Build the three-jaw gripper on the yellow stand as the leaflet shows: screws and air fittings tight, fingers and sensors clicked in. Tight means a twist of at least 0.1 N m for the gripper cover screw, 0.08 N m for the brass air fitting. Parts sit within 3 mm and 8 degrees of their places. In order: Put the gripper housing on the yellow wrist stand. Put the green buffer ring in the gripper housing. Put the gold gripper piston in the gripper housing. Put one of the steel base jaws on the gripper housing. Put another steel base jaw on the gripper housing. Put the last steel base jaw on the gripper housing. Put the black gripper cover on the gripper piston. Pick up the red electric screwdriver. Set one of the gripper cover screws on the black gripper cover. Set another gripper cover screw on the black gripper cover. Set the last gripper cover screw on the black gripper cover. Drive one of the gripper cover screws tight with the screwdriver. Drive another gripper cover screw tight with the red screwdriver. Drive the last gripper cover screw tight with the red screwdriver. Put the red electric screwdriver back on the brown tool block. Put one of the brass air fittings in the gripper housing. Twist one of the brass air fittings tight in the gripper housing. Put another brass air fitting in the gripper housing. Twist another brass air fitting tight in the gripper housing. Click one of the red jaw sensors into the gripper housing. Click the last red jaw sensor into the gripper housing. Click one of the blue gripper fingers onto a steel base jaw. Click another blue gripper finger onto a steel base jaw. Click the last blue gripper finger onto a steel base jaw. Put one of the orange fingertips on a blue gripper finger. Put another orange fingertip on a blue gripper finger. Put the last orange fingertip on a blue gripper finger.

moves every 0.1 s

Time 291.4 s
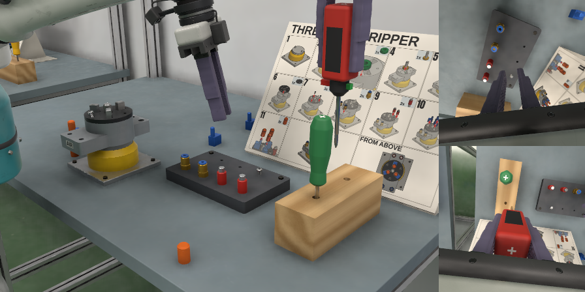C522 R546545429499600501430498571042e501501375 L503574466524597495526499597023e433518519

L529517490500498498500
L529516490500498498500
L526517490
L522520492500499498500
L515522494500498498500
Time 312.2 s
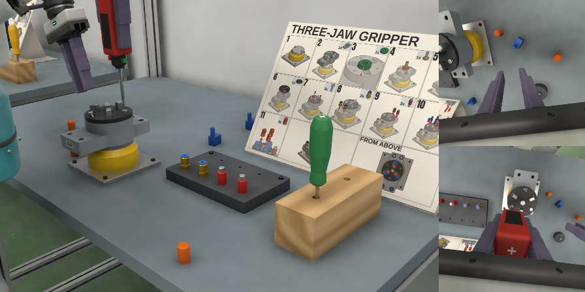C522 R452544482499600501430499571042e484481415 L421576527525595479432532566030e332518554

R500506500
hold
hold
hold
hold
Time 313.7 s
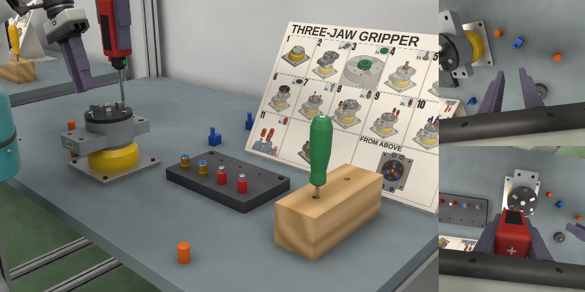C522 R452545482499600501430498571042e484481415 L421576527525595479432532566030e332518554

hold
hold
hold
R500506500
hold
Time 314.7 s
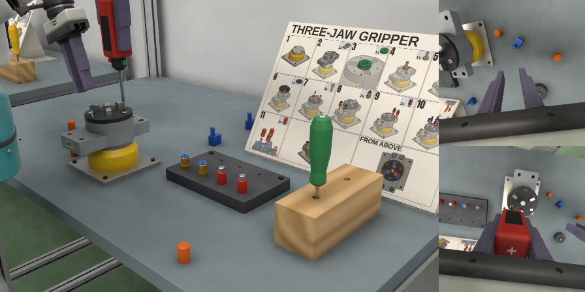C522 R452545482499600501430499571042e484481415 L421576527525595479432532566030e332518554

hold
hold
hold
hold
hold
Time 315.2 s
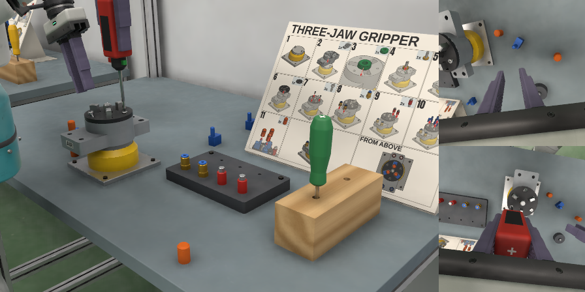C522 R452545482499600501429499571042e484481415 L421576527525595479432532566030e332518554

hold
hold
hold
hold
hold
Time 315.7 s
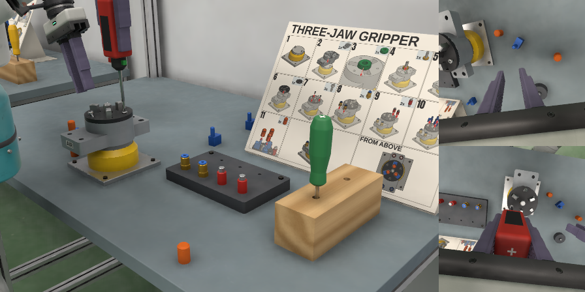C522 R452545482499600501429499571042e484481415 L421576527525595479432532566030e332518554

hold
hold
hold
hold
hold
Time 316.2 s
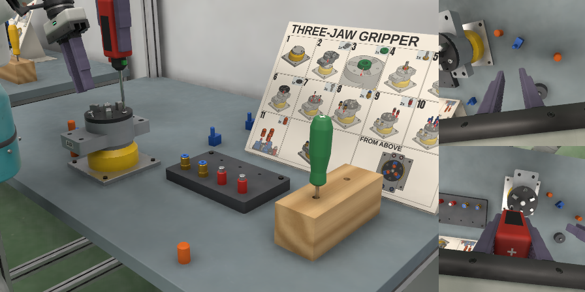C522 R452545482499600501430499571042e484481415 L421576527525595479432532566030e332518554

hold
hold
hold
hold
hold
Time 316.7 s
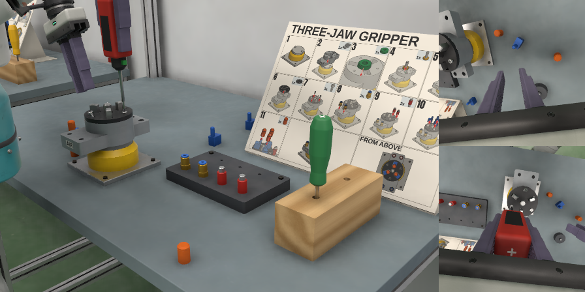C522 R452546482499600501429499571042e484481415 L421576527525595479432532566030e332518554

hold
R501503501
R500504500
R500505500
hold
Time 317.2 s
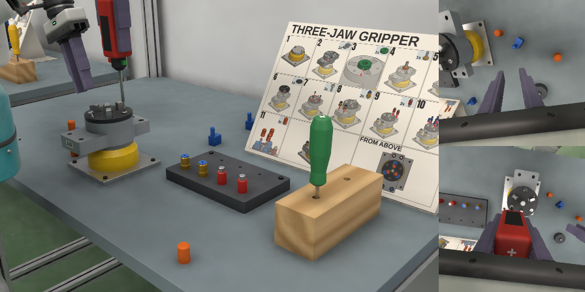C522 R452546482499600501429499571042e484481415 L421576527525595479432532566030e332518554

hold
hold
R501505501
hold
hold
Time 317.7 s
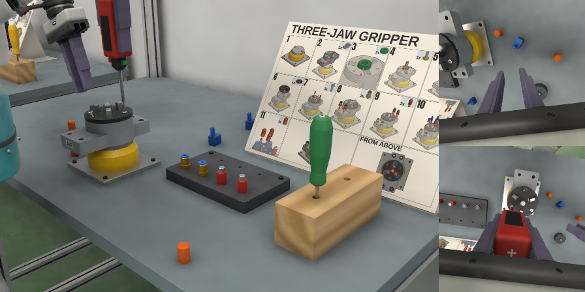C522 R452546482499600501430499571042e484482415 L421576527525595479432532566030e332518554

R500505500
hold
hold
hold
hold
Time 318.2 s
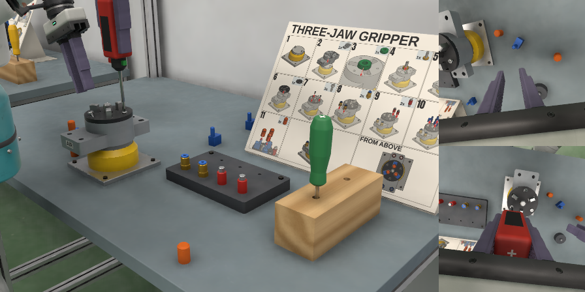C522 R452546482499600501430499571042e484482415 L421576527525595479432532566030e332518554

hold
hold
R501505501
hold
hold
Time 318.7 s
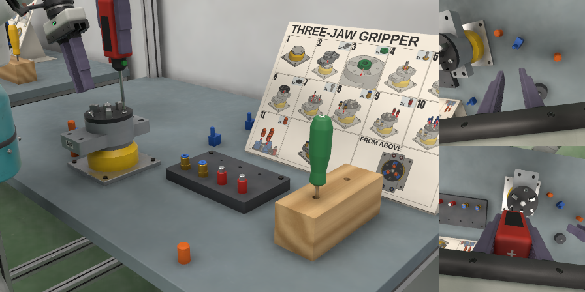C522 R452546482499600501429499571042e484482415 L421576527525595479432532566030e332518554

hold
hold
R500505500
hold
hold
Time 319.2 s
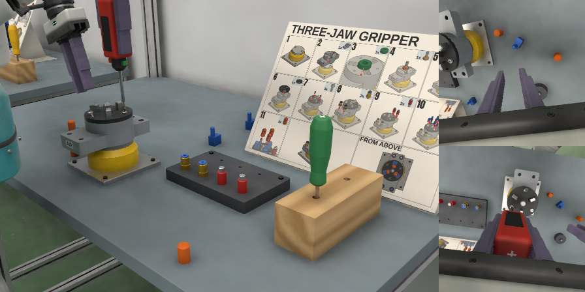C522 R452547482499600501429499571042e484482415 L421576527525595479432532566030e332518554

hold
hold
hold
hold
hold
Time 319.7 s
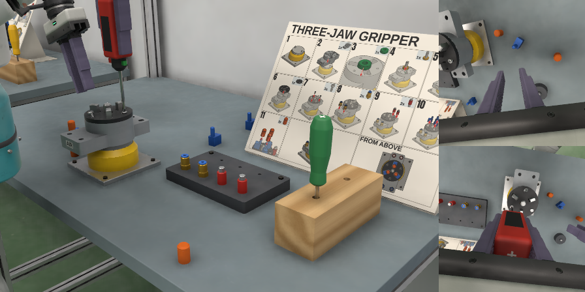C522 R452547482499600501429499570042e484482415 L421576527525595479432532566030e332518554

R500502500
R500502500
R500500500
R500496501
R500494501
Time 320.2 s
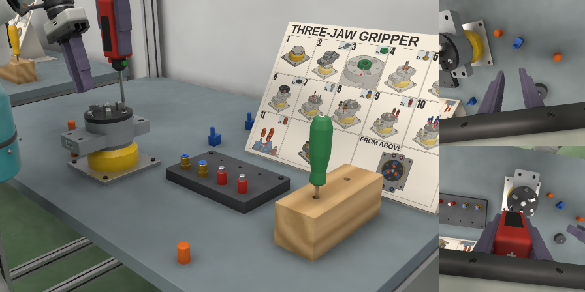C522 R452547482499600501429499570042e484482415 L422576527525595479432532566030e332518554

R500491501
R500488500
R500490500
R496490504
R491490508
